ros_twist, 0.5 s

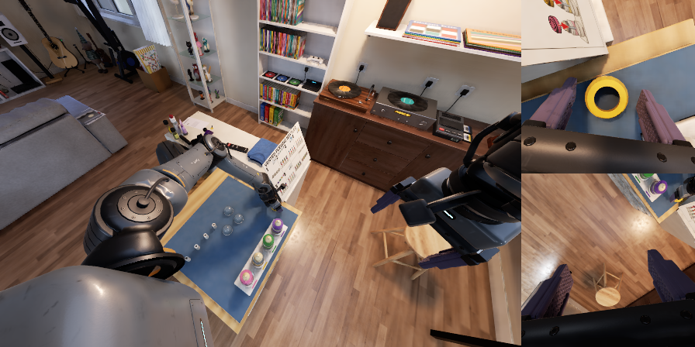R 461 47 1424, 0 0 -100, 0 100 0, 94. L 460 429 810, 33 2 -94, 7 -100 0, 76. Base. Camera 191 66 1734, 25 53 -81, 91 -42 0

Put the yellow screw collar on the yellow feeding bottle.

right_twist: {linear: {x: 0.000, y: 0.000, z: 0.000}, angular: {x: 0.00, y: 0.00, z: 0.00}}
right_gripper: {position: 0.094}
left_twist: {linear: {x: 0.000, y: 0.000, z: -0.020}, angular: {x: 0.00, y: 0.00, z: 0.00}}
left_gripper: {position: 0.076}
cmd_vel: {linear: {x: 0.000, y: 0.000}, angular: {z: 0.000}}
